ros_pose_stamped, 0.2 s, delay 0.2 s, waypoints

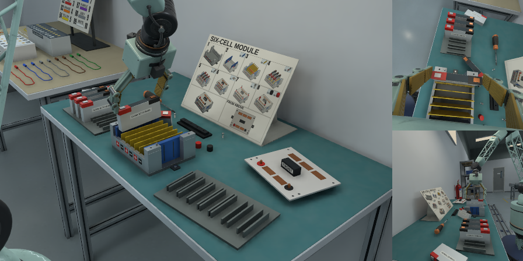R 371 -560 158, 51 -4 -86, 2 -100 6, 147. Camera -680 3 668, 71 -53 -46, -60 -80 0
pose: {position: {x: 0.3715, y: -0.5596, z: 0.1582}, orientation: {x: 0.965, y: 0.020, z: 0.262, w: 0.027}}
gripper: {position: 0.1473}

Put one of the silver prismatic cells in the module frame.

pose: {position: {x: 0.3715, y: -0.5596, z: 0.1502}, orientation: {x: 0.966, y: 0.023, z: 0.258, w: 0.023}}
gripper: {position: 0.1304}
